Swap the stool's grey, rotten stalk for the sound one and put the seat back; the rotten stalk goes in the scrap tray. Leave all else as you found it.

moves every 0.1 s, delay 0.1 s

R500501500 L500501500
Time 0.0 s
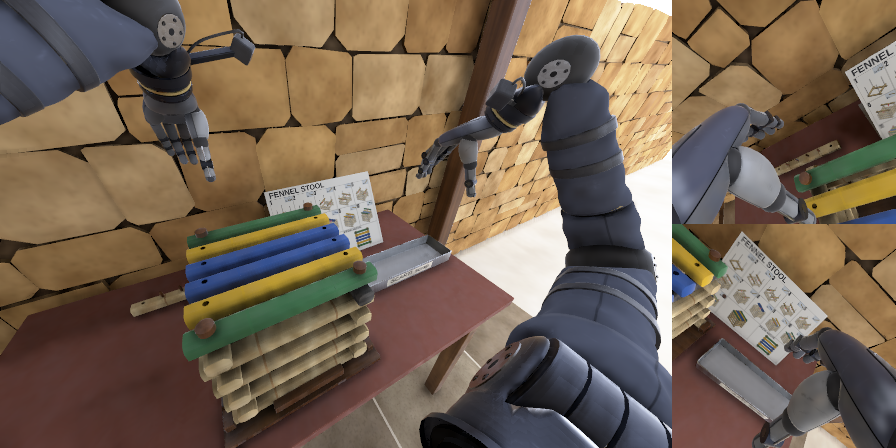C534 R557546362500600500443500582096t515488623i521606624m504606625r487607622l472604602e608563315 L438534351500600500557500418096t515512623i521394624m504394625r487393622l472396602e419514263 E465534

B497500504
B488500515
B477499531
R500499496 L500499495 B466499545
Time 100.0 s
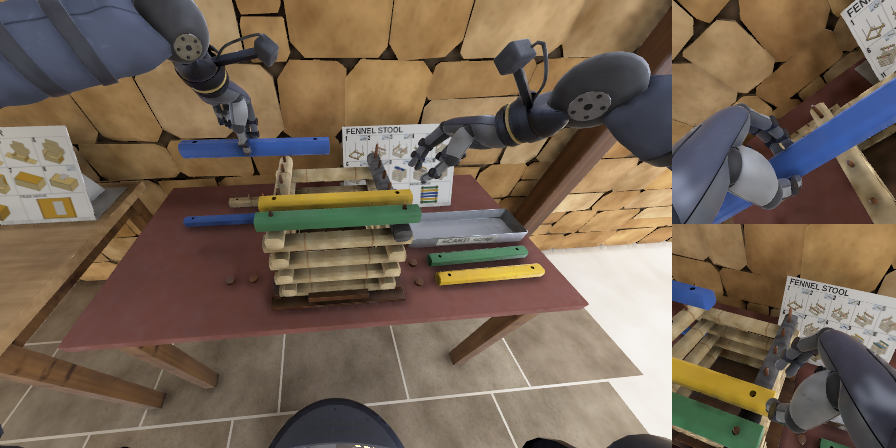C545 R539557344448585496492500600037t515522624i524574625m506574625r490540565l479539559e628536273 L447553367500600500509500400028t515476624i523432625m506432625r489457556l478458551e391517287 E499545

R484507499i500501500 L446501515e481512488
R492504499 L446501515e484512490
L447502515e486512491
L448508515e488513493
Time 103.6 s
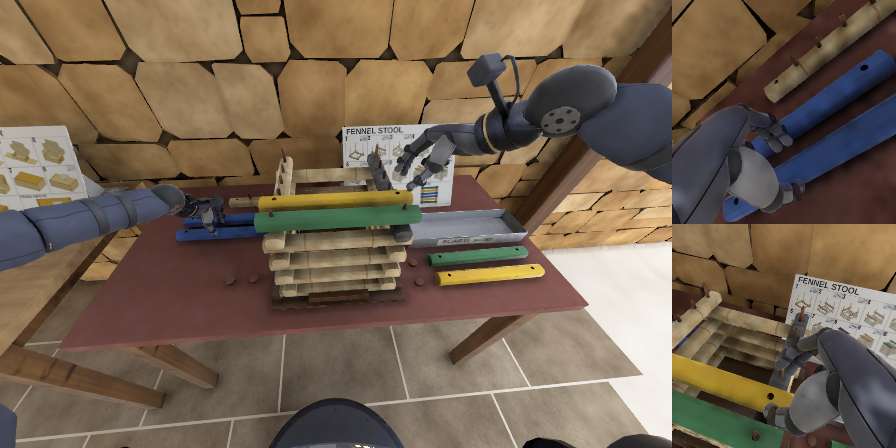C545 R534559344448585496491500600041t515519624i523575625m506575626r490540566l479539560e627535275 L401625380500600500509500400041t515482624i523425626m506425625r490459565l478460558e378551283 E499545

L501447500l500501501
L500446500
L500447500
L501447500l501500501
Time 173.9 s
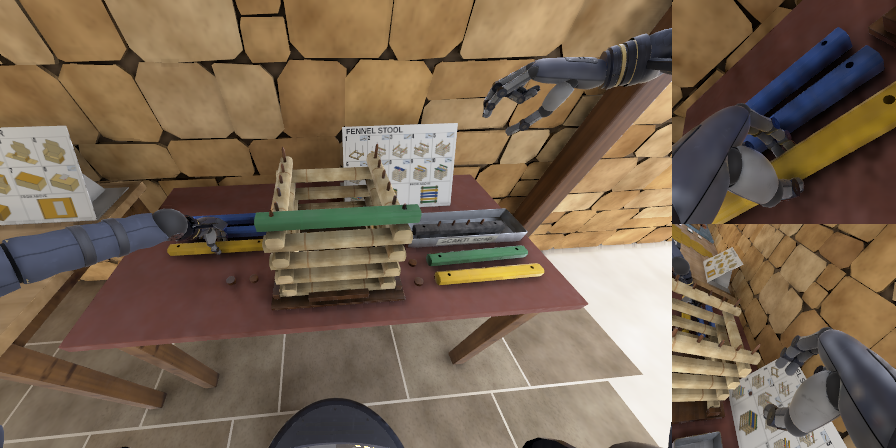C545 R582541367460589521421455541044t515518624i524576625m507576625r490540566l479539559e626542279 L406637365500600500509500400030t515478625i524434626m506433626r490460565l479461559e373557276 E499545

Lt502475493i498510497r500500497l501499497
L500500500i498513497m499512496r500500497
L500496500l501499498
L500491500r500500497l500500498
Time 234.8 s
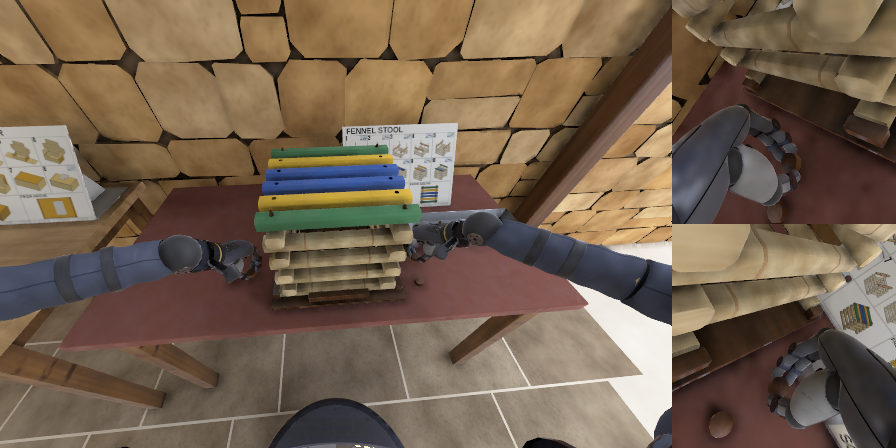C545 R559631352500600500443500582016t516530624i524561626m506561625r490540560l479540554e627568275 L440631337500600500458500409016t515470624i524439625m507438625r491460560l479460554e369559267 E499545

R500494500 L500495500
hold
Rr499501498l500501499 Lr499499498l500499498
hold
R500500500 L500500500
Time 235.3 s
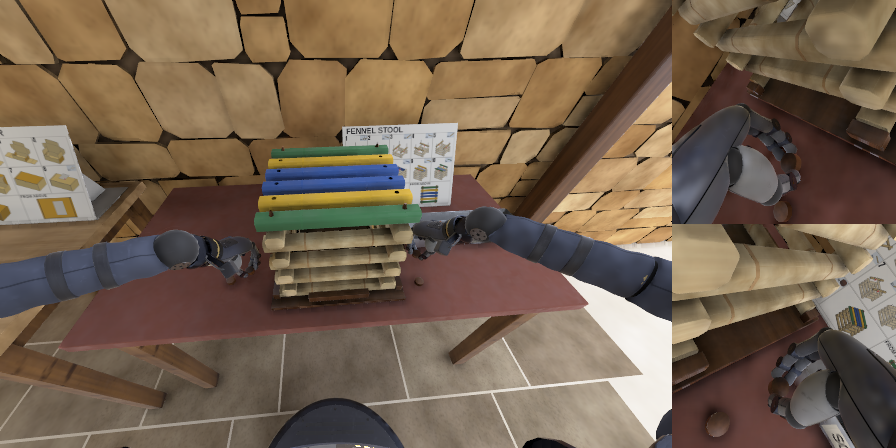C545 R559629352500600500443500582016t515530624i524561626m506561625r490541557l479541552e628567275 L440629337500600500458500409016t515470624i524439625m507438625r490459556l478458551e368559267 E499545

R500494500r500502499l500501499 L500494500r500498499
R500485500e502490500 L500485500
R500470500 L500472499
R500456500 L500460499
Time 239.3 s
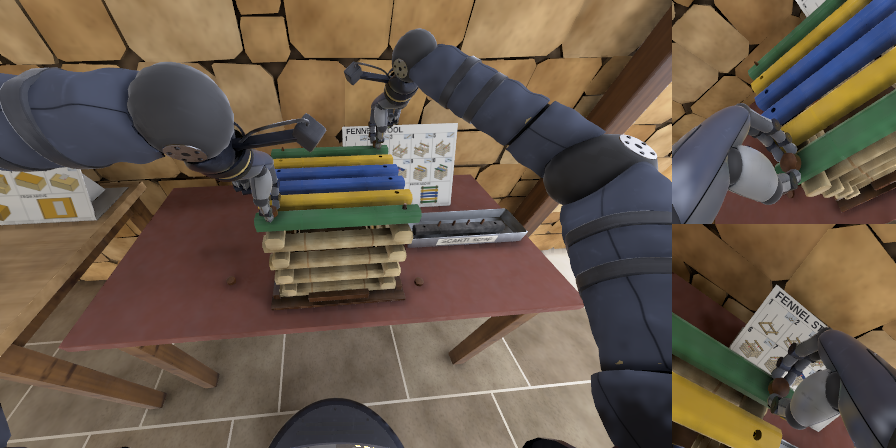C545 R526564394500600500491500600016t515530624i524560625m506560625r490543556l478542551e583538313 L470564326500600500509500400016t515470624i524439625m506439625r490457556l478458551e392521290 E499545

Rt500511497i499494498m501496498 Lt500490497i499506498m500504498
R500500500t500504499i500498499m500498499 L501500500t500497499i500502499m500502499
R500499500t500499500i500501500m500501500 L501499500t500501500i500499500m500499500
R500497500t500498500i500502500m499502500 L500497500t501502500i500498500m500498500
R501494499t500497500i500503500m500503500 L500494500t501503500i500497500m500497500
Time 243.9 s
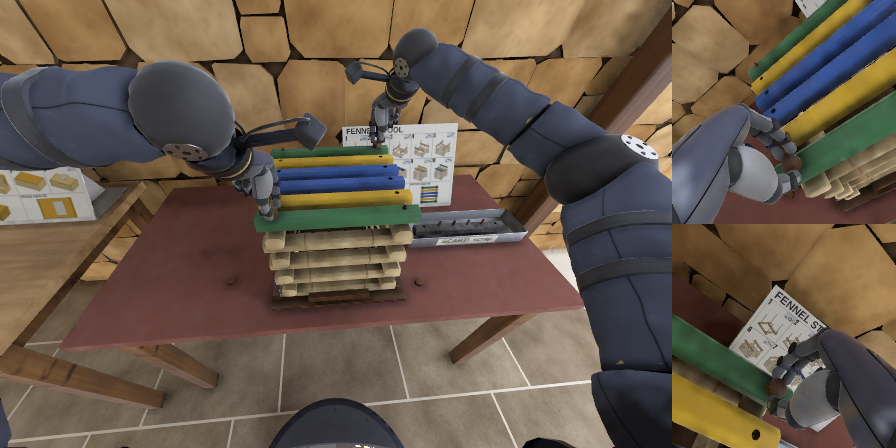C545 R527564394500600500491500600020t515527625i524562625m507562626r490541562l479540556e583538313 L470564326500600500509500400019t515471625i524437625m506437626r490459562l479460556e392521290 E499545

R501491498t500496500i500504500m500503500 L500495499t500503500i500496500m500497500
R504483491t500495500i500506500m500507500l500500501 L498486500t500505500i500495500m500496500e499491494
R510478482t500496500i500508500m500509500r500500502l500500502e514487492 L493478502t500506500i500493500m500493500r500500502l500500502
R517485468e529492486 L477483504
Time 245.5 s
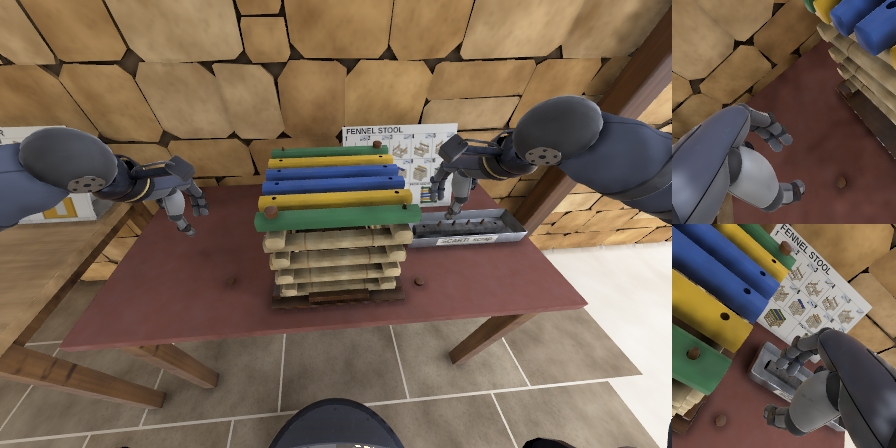C545 R557579338500600501491499600044t515518624i524576625m506576625r491540566l479539559e629548275 L424585335500600500509500400043t515482625i523424625m506424626r490460566l479461559e365546258 E499545

R506553491 L495549501e498510495
R503554495 L498549500e499507498
R502554497 L500549500
R500555499 L501548500
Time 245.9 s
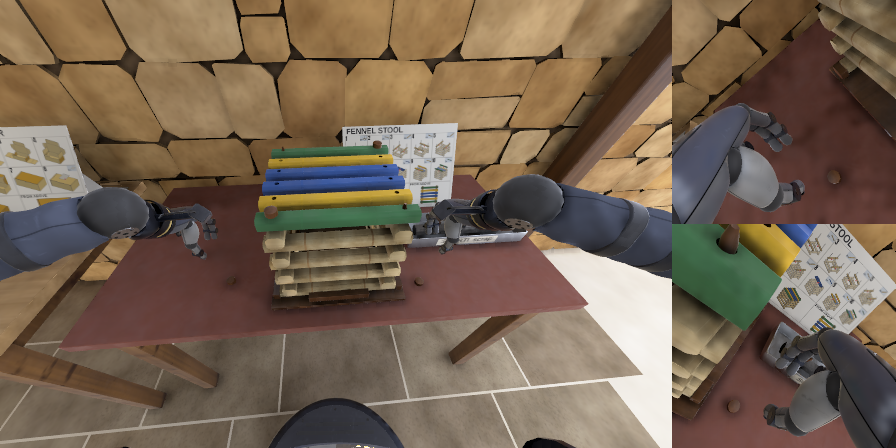C545 R559601336500600500491500600044t515518624i524576625m506576625r491540566l479539559e632555270 L423606335500600500509500400043t515482625i523424625m506424626r490460566l479461559e364550257 E499545

R499555500e499513501 L500547499
R499552500 L500544499
R500546500 L500539500
R501535499 L500529500
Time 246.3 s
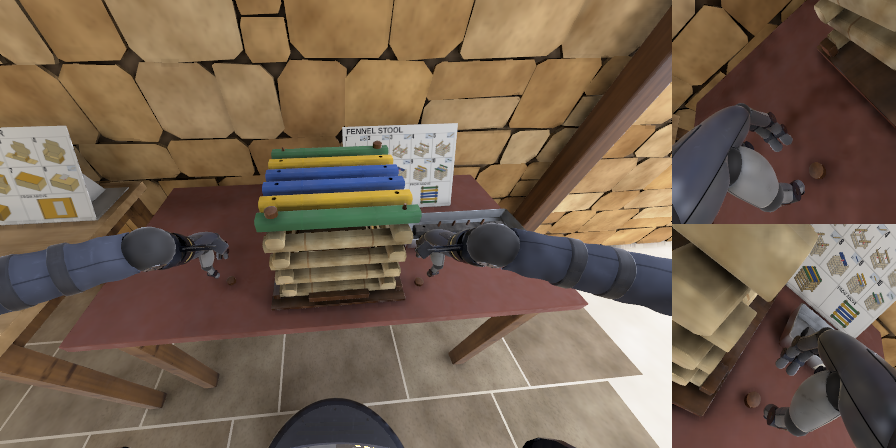C545 R558624336500600500491500600044t515518624i524576625m506576625r491540566l479539559e631562271 L423625335500600500509500400043t515482625i523424625m506424626r490460566l479461559e366554260 E499545

R501522499 L500518499
R500510499 L499508499
R500503500
hold
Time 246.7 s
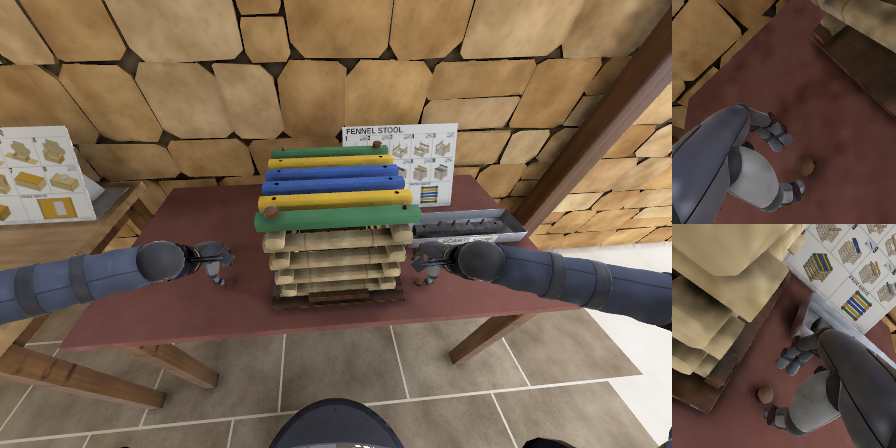C545 R558630335500600500491500600044t515518624i524576625m506576625r491540566l479539559e630564272 L423630335500600500509500400043t515482625i523424625m506424626r490460566l479461559e366556261 E499545

R500501500
R500502500 L501501500
R501507500 L502506501
R503513500 L502513501
R503519501 L502520501
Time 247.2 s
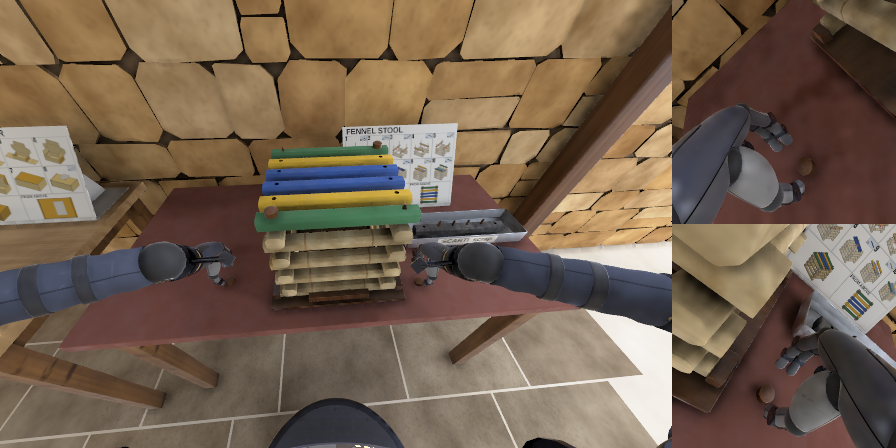C545 R559632335500600500491500600044t515518624i524576625m506576625r491540566l479539559e630565271 L423632335500600500509500400043t515482625i523424625m506424626r490460566l479461559e366557262 E499545

R502523501500500499500 L501523501
R500519500 L500519501
R500512500t500505500i500496500m500497500 L500513500t500495500i500504500m500505500
Rt500512500i500488500m500489500 Lt500487500i500512500m500513500
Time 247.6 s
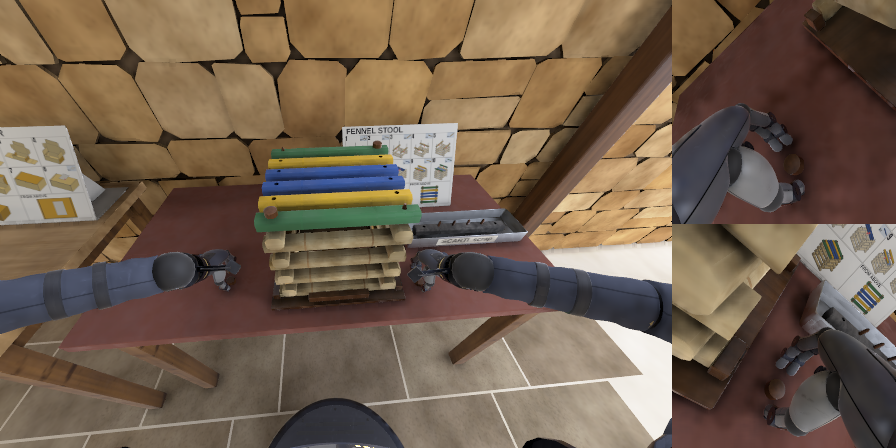C545 R559640336501600500491500600042t515519624i524575625m506576625r491540566l479539559e629568272 L424640336500600500509500400041t515481625i523425625m506425626r490460566l479461559e367560264 E499545

Rt500512500i500488500m500489500 L500501499t500487500i500512500m500513500
Rt500511500i500488500m500489500 Lt500488500i500513500m500513500
Rt500503500i500499500m500498500 Lt500497499i500502499m500503499
Rt501504498i499498499m500499499r499500499 Lt501492497i499503498m500503497r500500498l500500498
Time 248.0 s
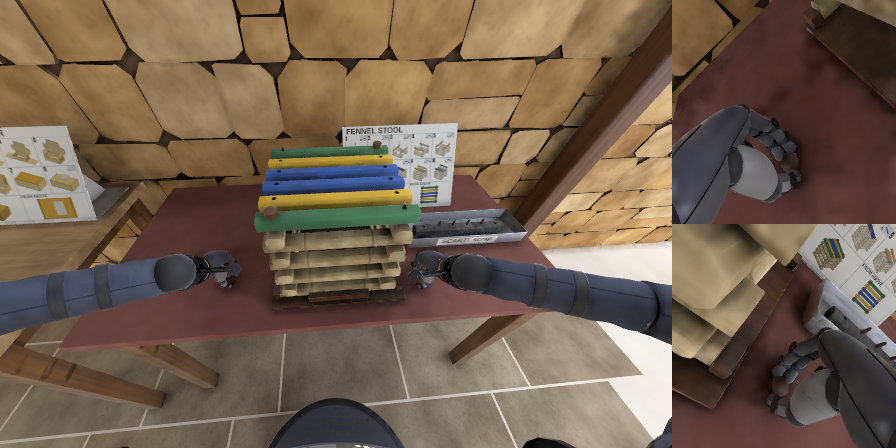C545 R559640336501600500491500600019t515530625i524563626m506564625r491540566l479539559e629568272 L423640336500600500509500400018t515471625i524437626m506438626r490460566l479461559e367560264 E499545

Rt501510496i499496498m500497498r500500497l500500498 Lt502486495i499504498m500504497r500500497
Rt501513496i499493498m500494498r500500497 Li499506499m500505498l501500497
R500500500t501511497r500500497l501500497 L500500500i499507498m500506498r500500497
R500496500t501511497i499493498r500500497 L500496500i499508498r500500497l501500497
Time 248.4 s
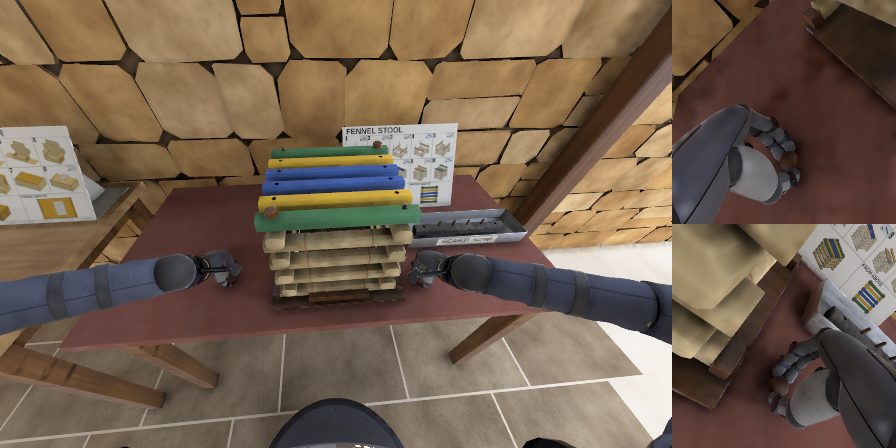C545 R559640336501600500491500600017t515532624i524563625m506564625r490540563l479539557e629568272 L423640335500600500509500400016t515468624i524436625m506438625r490460563l479461556e367560264 E499545

R500491500m500494498r500500497l501501498 L501491500
R500484500r500500497l500500498 L501484500t501488497r500500497l500500498
R500479500r500500497l500500498 L500479500l500500498
R501481500 L500481500r499500497
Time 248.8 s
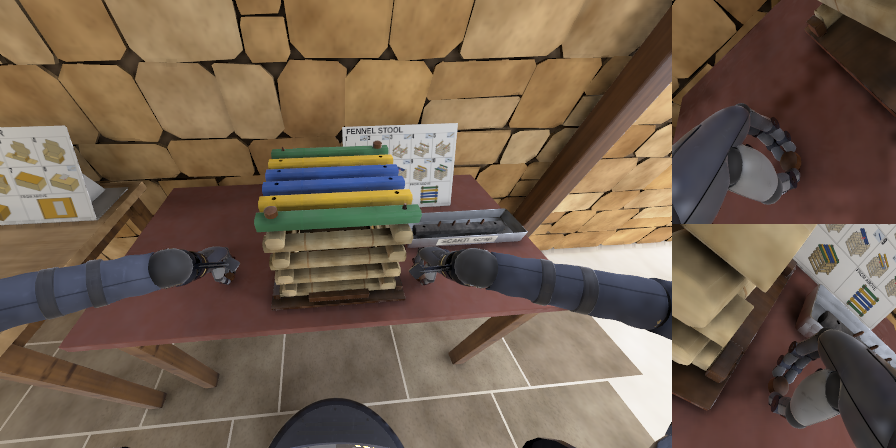C545 R559633336500600500491500600017t515532624i524563625m506564625r491540559l479539554e630566271 L424633335500600500509500400016t515469624i524437625m506438625r491460559l479461554e366558262 E499545

R501488500r500501498l500501498 L500488500
R500495500 L500495500r500499498l500499499
hold
Rr499501499l500501499
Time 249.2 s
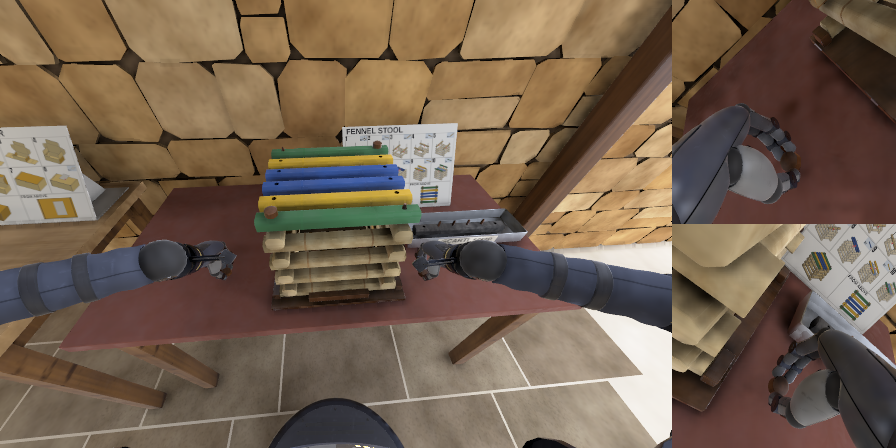C545 R560629336501600500491500600017t515532624i524563625m506564625r491540557l479540552e630565271 L424629335500600500509500400016t515469624i524437625m506438625r491459557l479460552e366557261 E499545

Lr499499499l500499499
R500500500e500496501 L500499500e499496502
R500497500r500502499l500501499 L500494500
R500492500 L500485500r500498499l500499499
R500483500 L500471500
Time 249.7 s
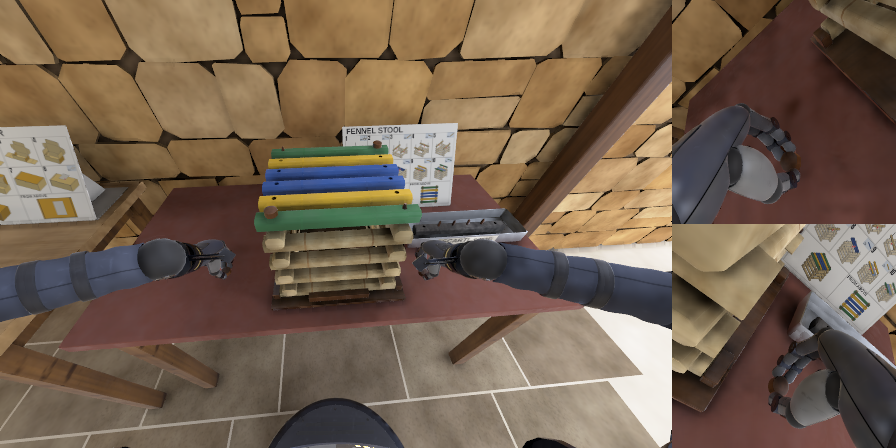C545 R560628336501600500491500600017t515532624i524563625m506564625r490542556l478542551e631563271 L424627335500600500509500400016t515469624i524437625m506438625r490458556l478459551e366555261 E499545

R500474499 L499457500
R500466499 L499449499
R501461500 L500446499
R501459500 L501446499
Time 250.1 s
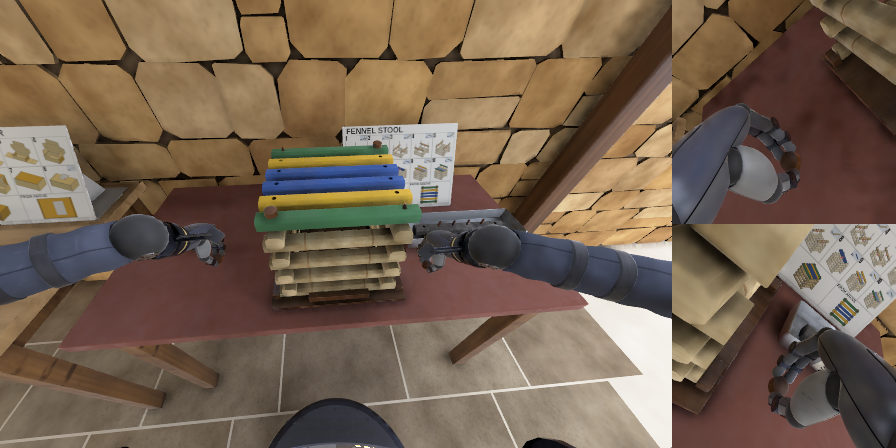C545 R560616336501600500491500600017t515532624i524562625m506564625r490543556l478542551e632559270 L423608336500600500509500400016t515469624i524437625m506438625r490457556l478458550e365550257 E499545

R500459500 L501446501e501483500
R500459499 L502445504
R500459499 L505445507
R499459500 L510448512
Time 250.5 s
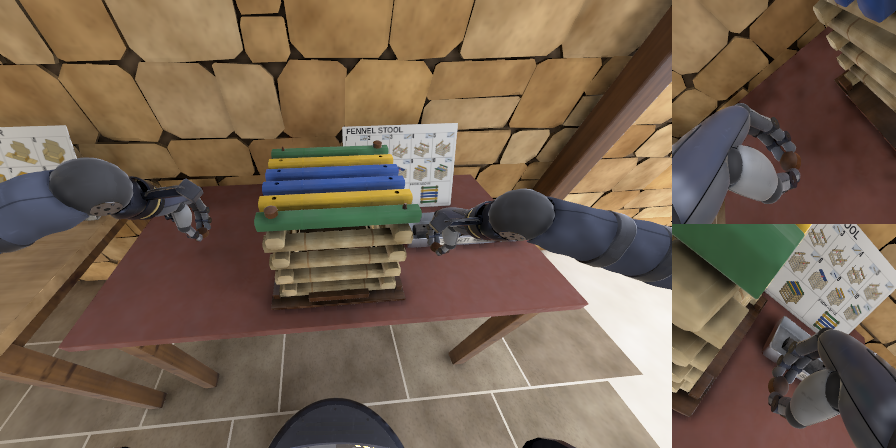C545 R560597335501600500491500600017t515532624i524562625m506564625r490543556l478542551e632553270 L424584336500600500509500400016t515469624i524437625m506438625r490457556l478458550e366543259 E499545

R497460501 L515451519
R494461500e495482509 L520457526
R492461499 L524463531e524474536
R489460499 L528471536e528475537
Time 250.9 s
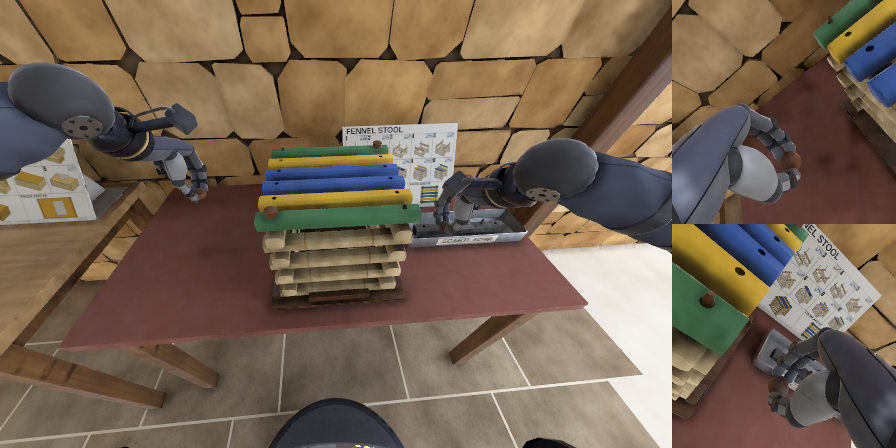C545 R558579335501600500491500600017t515532624i524562625m506564625r490543556l478542551e630546273 L431563345500600500509500400016t515469624i524437625m506438625r490457556l478458550e374533273 E499545

R486462498 L531479540e532479538
R481465498 L534489542
R475468497 L535495544
R469474496 L535500544
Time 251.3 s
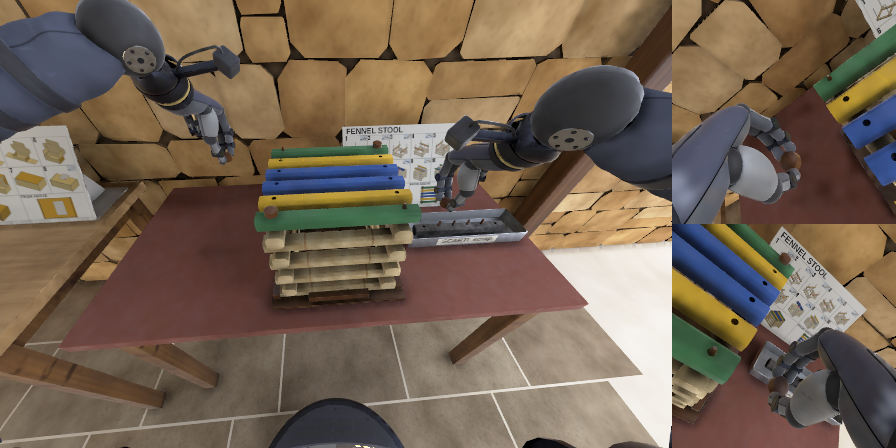C545 R551563334501600500491500600017t515532624i524562625m506564625r490543556l478542551e623538282 L445554363500600499509499400016t515469624i524437625m506438625r490457556l478458550e389526290 E499545

R466480496 L534502543
R467488495 L532503542e542496528
R471495495500500501500 L529503539e540497523
R480500496 L522503529
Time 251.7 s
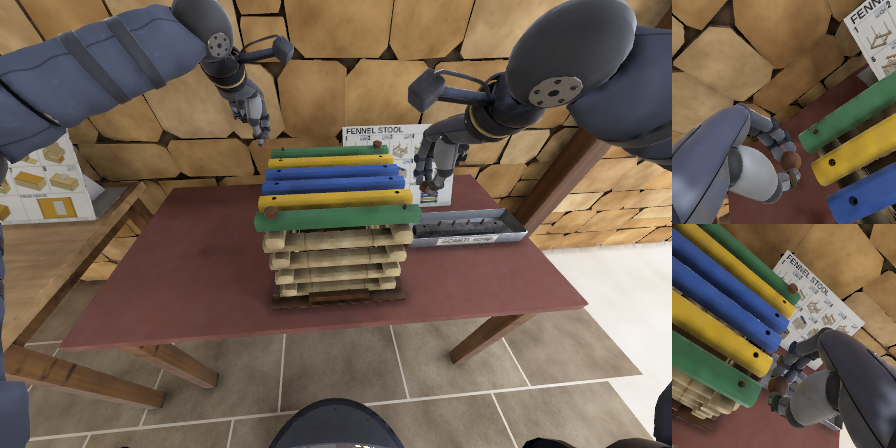C545 R537555332501600500491500600017t515532624i524562625m506564625r490543556l478542551e614532292 L459554381500600499509499400016t515469624i524437625m506438625r490457556l478458550e408524302 E499545

R488501498 L513503518
R494501499 L505501509
Rt500511497m500494497
hold
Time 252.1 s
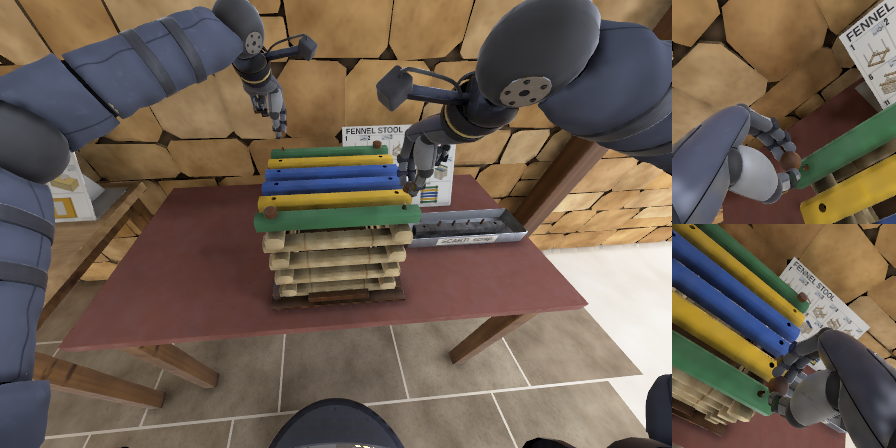C545 R532555331500600500491500600017t515532624i524562625m506564625r490543556l478542551e611531294 L464555388500600500509500400016t515469624i524437625m506438625r490457556l478458550e413525305 E499545

hold
R500505499 L500506500
R500510499 L499511500
R500514499 L498515500
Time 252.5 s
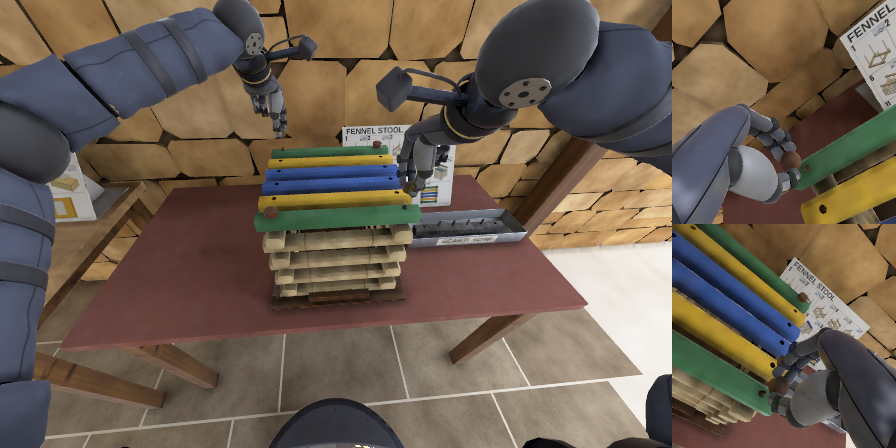C545 R532556331500600500491500600017t515531624i524562625m506564624r490543556l478542551e611532294 L464556388500600500509500400016t515469624i524437625m506438625r490457556l478458550e412526306 E499545

R500516499 L498517500
R499515499 L500515500t500488496m500504499
R499512500 L500511500
R500509500 L500509499
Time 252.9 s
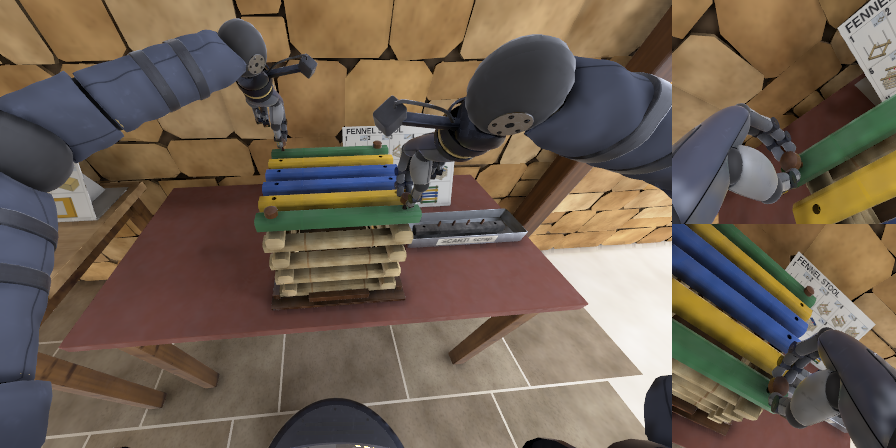C545 R532562331500600500491500600017t515531624i524562625m506564624r490543556l478542551e612535295 L464562388500600500509500400016t515469624i524437625m507438625r490457556l478458550e411529306 E499545

R500507499 L500508499
hold
R500502500 Lt502488497m499506498
hold
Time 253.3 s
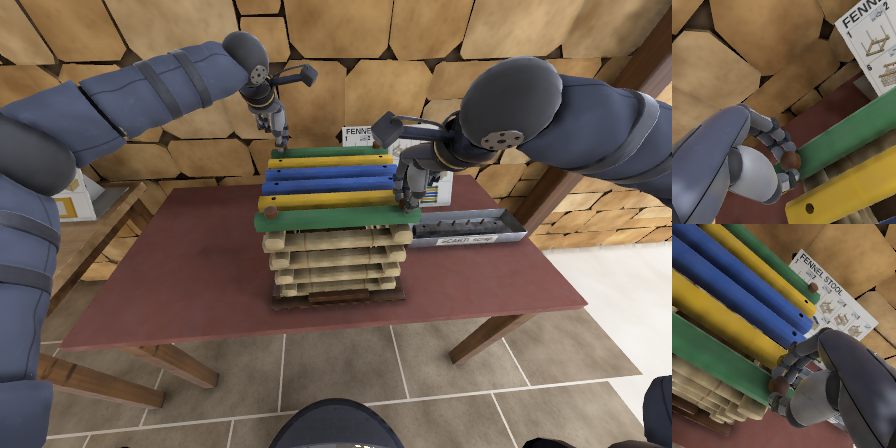C545 R532564331500600500491500600017t515531624i524562625m506564624r490543556l478542551e612536295 L464565388500600500509500400016t514469624i524437625m507438625r490457556l478458550e410530306 E499545

hold
hold
R500500500t501509498i499496499m500496499 Lt501490497i499505498m500503498
R500499500t500503500i500499500m500498500 L500499500t500497499i500502499m500501499
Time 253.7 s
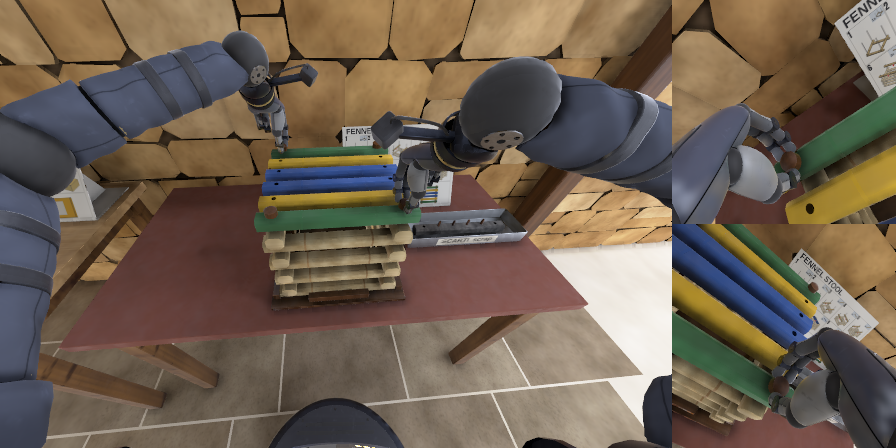C545 R532564331500600500491500600017t515531624i524562625m506564624r490543556l478542551e612536295 L464565388500600500509500400016t515469624i524437625m506439625r490457556l478458550e410530306 E499545

R500499500t500499500i500501500m500501500 L500498500t500501500i500499500m500499500
R500498500t500498500i500502500m500502500 L500497501t500502500i500498500m500498500
R500495501t500497500i500503500m500503500 L501495501t500503500i500496500m500497500
R500492502t500496500i500504500m500504500 L501492502t500504500i500495500m500496500
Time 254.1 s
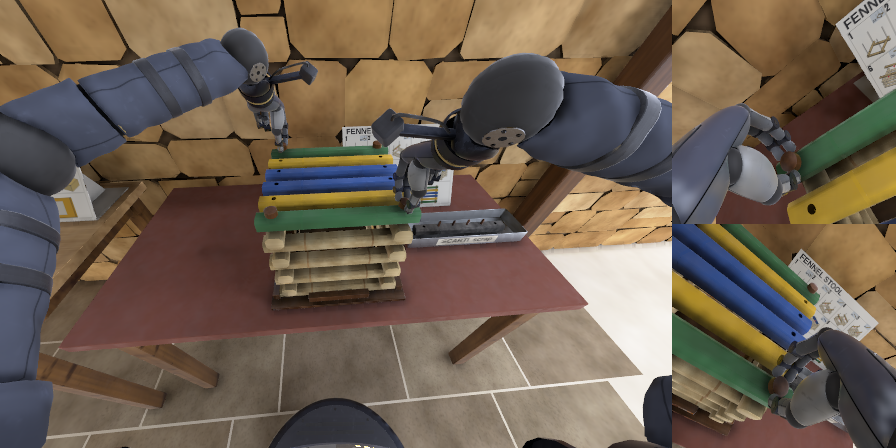C545 R532563331500600500491500600021t514529624i524564625m506566625r490543556l478542551e612535295 L464563388500600500509500400020t515471624i524435625m506437625r490457556l478458550e411529306 E499545

R500492506t500495500i500505500m500504500r500500503l501498502 L501492505t500505500i500495500m500493500r500502504l500502504
R499494511i500505500r500499504l500499503 L499494510l500501503
R499498516t501497500r500498507l501498506 L498498515t500503500r500502507l501502505
R499502517r500499504l500499504 L498502516r500500504e512498504
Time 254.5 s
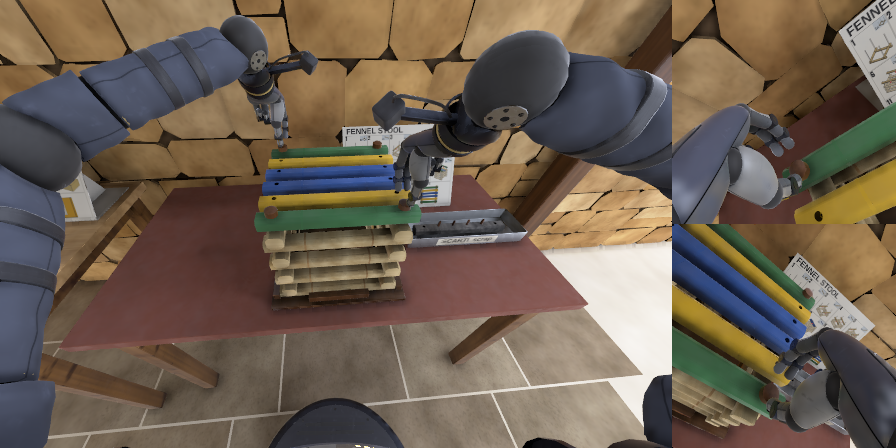C545 R532560335500600500491500600031t514524624i524570625m506570625r490542559l478541553e611534296 L464560392500600500509500400031t515476624i524430625m506430625r490459559l478460553e415528307 E499545

R500505511r500501503 L500506511r500500502l500500502e508500503
R500508503r500500502l500500502 L500507504r500500502l500500502
R500509499 L500509499r500500502
R499512499m500501500 L499512499r500500502
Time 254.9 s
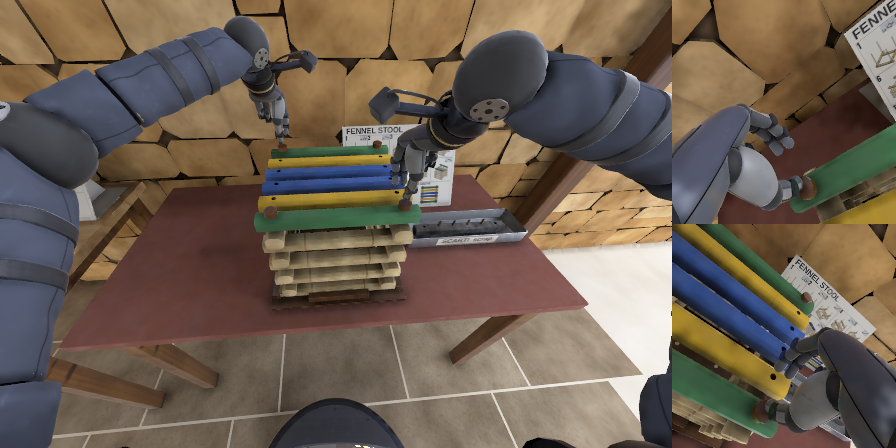C545 R532561339500600500491500600031t515524624i524571625m506570625r490541564l478540558e610536297 L464561395500600500509500400032t514476624i524430625m506429625r490459563l478460557e416529308 E499545

R500512501m500501501r500499501l500500501 L500512502t501502501r500500502l500500502
Rt500496501r500499501 L500511503
R500506502r500500502 L500507503t501504501
R500501501t501494502r500500501l501500501 L500501501t501505501l501500501
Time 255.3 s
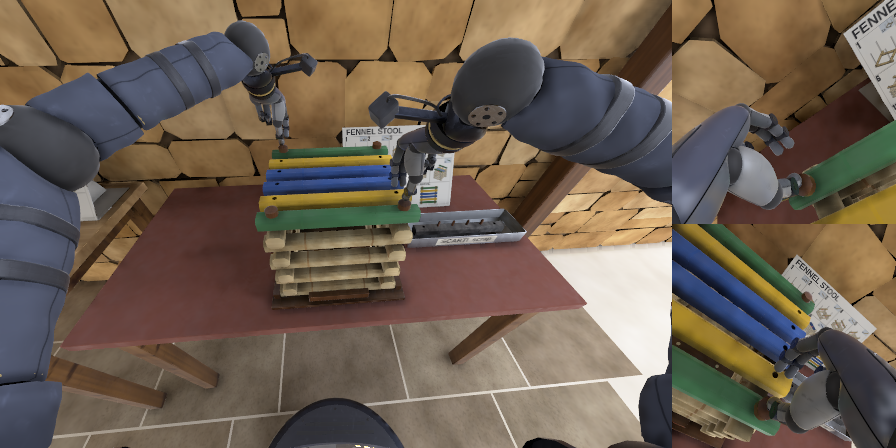C545 R532562339499600500491500600030t514526623i524571625m506571626r490540565l478539559e610536298 L464562396500600500509500400030t515474624i524430625m506429625r490459566l478461559e417529309 E499545

R500497496 L501498496
R500496488t501495501 L502496489t500504501
R501497483t500499500 L502497483t500503501
R502501483t500501500 L501501483t500499500
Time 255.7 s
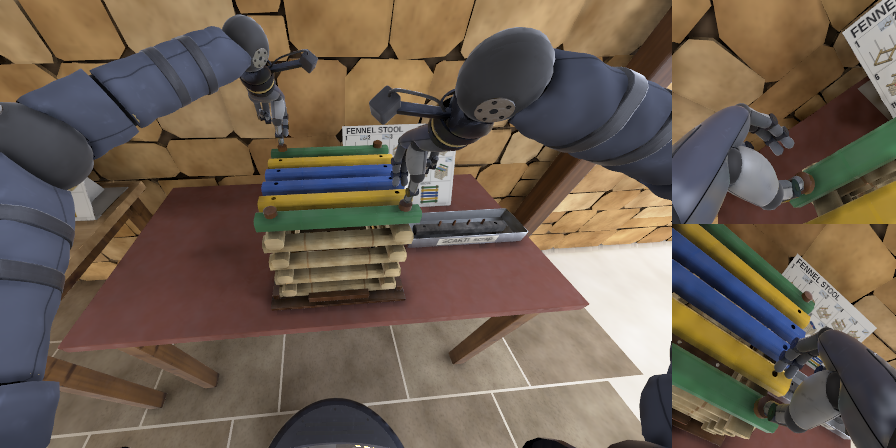C545 R532560335500600500491500600036t515520625i524571625m506571626r490540566l479539560e611535295 L464560392500600500509500400035t515479625i524430625m506429625r490459566l479461560e414528307 E499545

R501507490t500502500 L501507490
R500511498 L500511498
R500512501e501502499 L500513501
R500511500t500506499i500497500m500495499e501502499 L500511500t500495500i500503500m500504500
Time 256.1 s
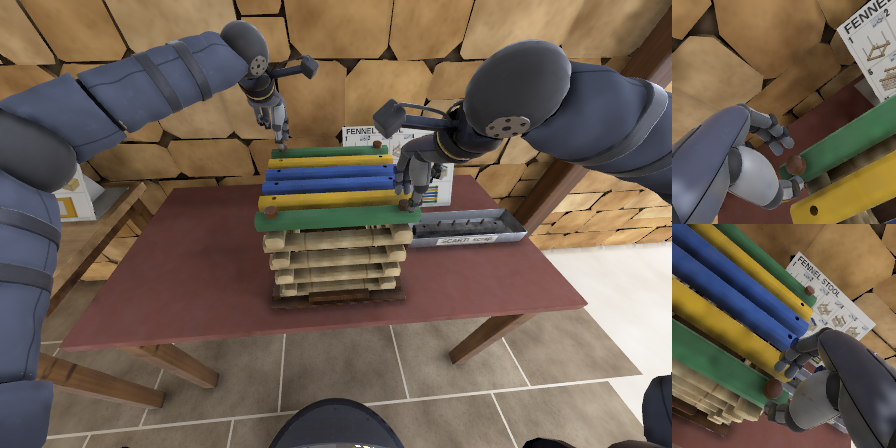C545 R532563332500600500491500600034t515522625i524571625m506571626r490540566l479539560e612536295 L464563389500600500509500400034t515478625i524430625m506429625r490459566l479461560e411529306 E499545

R500507499t500507499i500496500e501501499 L500506499t500494500i500504500m500505500
R500504499m500495500 L500503499t500494500
R500502500t500504500i500496500m500496500 L500502500t499495500i500504500m500505500
Rt500503500i500496500m500496500 Lt499495500i500504500m500505500
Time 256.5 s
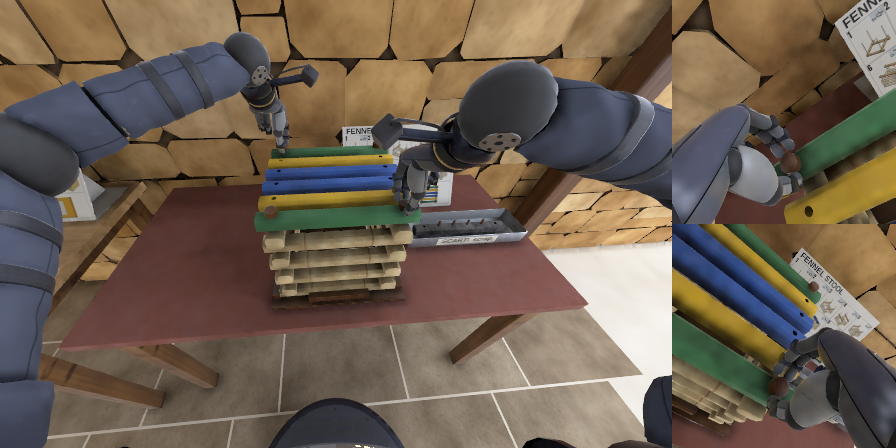C545 R532565332500600500491500600023t515528624i524567625m506566625r490540566l479539560e613536295 L464565389500600500509500400024t515472625i524433625m506434625r490459566l479461560e411530306 E499545

Rt500498500i500496500m500495500 Lt500500499i500504500m500505500
Ri500496500m500496500 Lt500501499i500504500m500505500
Ri500496500m500501500 Li500504500m500505500
Ri500496500 Li500504500m500499500
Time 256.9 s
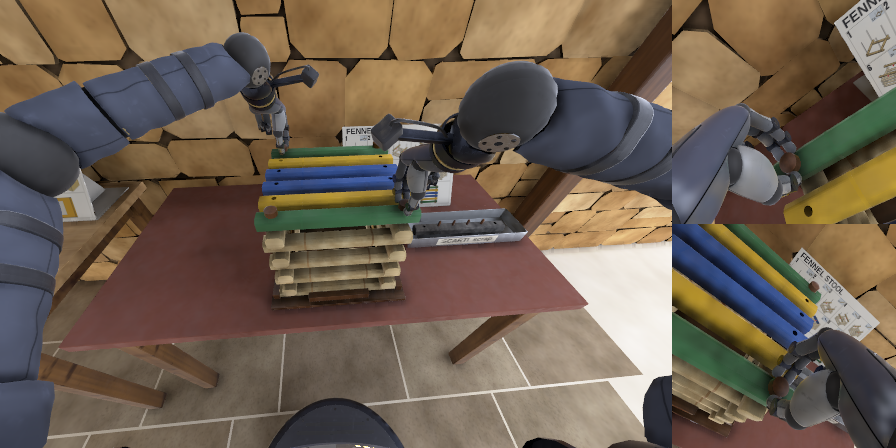C545 R532565332500600500491500600020t515527624i524562625m506562625r490540566l479539560e613536294 L464565389500600500509500400019t515473624i524438625m506440626r490459566l479461560e411530306 E499545

R500500499i500495500 L500499499i500504500
R500498499t500503500i499499500m500498500 L500498499t500496500i499500500m500503499l500500499
R500497499t500504499i499499499m500497499r500500498l500500498 L500498499t501495499i499501499r500500498l500500498
R500497499t500505499i499498499m500496499r500500497 L501497499i499502499r500500497l500500497
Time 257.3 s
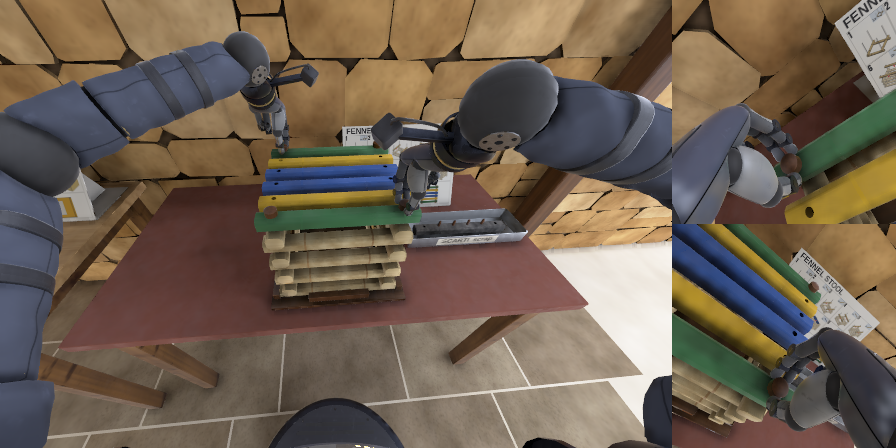C545 R532565332500600500491500600019t515527624i524560626m506563625r490540566l479539560e613536294 L464565389500600500509500400018t515473624i524439626m506440625r490459566l479461559e411530306 E499545

Rr500500497l500500497 Li500503499r500500497
Ri500496499r500500497 Lr500500497l500500498
Rr500501498
Rl500500499 Li499503499
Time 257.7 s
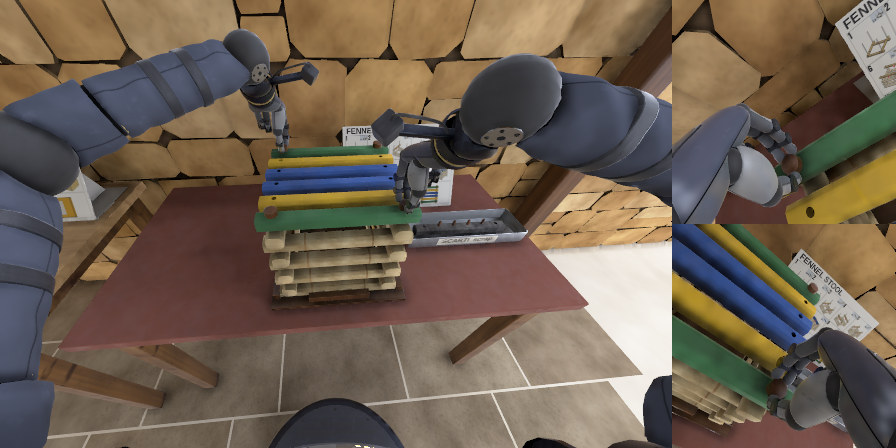C545 R532564331500600500491500600018t515528624i524560626m506562625r490540562l479540556e613535294 L464564389500600500509500400018t515473624i524439625m506440626r490459562l479461556e411530306 E499545

R500500499t500503500i499498500m500498500 Lt500497500
Rt500501500i500499500m500499500r500499500 L500499499t500499500i500501500m500501500
R500499499t500499500i500501500m500501500l500500501 L500498499t500501500i500499500m500499500
Rt500498500i500502500m500502500 L500495499t500502500i500498500m500498500
R500498499t500497500i500504500m500503500 L500491499t500503500i500496500m500496500e503492499
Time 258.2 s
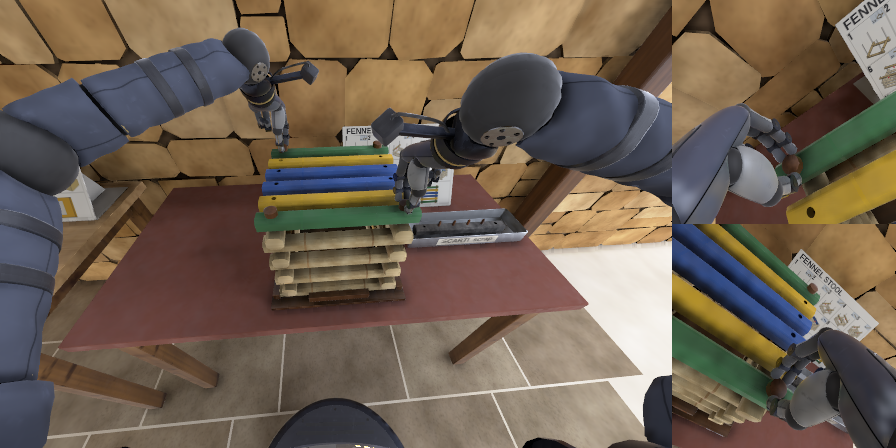C545 R532564332500600500491500600020t515527624i524561626m506563626r490540562l478540556e612535294 L464563389500600500509500400020t515474624i524438626m506439626r490459561l479461556e411529306 E499545

R500491499t500495500i500505500m500504500 L499480498t500505500i500494500m500495500r500500501
R501482500t500494500i500510500m500508500r500500502l500500501 L497468495500501500500t500503500i500495500m500494499r500500502l500500502
R504473500t500497500l500500502 L488466484501504500500t500509500i500489500m500487499
R508468500t500501500i500504500m500503500r500500502 L477472472503508499500t500501500i500496500m500495500r500500502
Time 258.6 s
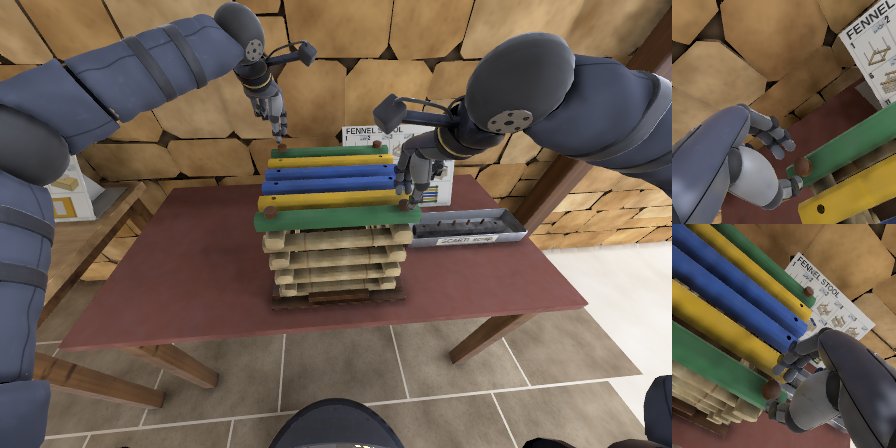C545 R532558332500600500491500600033t515521624i524569626m506570626r490540563l478540557e612532294 L464553387500600500507500400030t515478624i524432625m506433626r490460563l478461557e410524303 E499545

R516471501502495500500t500495500i500507499m500507499r500500502 L470481463504511499500t500508500i500490500m500490500r500500502l500500502
R525479503504489501500t500498500i499503499m500503499l501500501 L467488458503511499500t500502500i500497500m500497500r500500502e451503467
R535486505504487502500t500490500i499510500m500510500r500500502 L469492457503511499500t500510500i500489500m500489500r500500502e453506464
R541490505504486502500t500497500i500503500m500503500 L471492458503512499500t500502500i500498500m500498500l501500501e457510463
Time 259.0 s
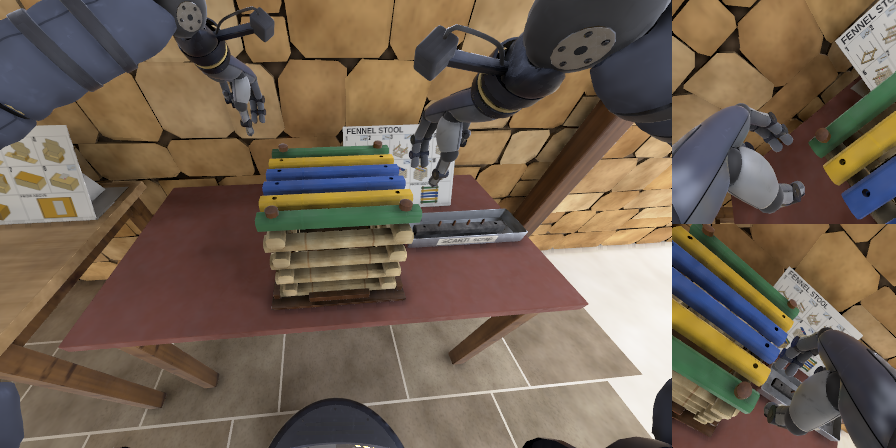C545 R541546333499600503481496598042t515519624i524576625m506575625r490540565l479539559e620534286 L451545371502600506492506400046t515485624i524423626m506423626r490460565l478461559e390525290 E499545

R542490505505486502500t500490500i500509500m500510500 L470493458503512499500t501509500i500491500m500491500e461513462
R541490505505487502500t500497500i500502500m500503500 L468493458503512499500t501502500i500497500m500497500e465515461
R541490505505487502500t500490500i500510500m500510500 L467493458503512499500t500510500i500489500m500489500e468517459
R541491506504486501500t500497500i500503500m500502500 L468493457503512499500t500503500i500497500m500497500e472516457
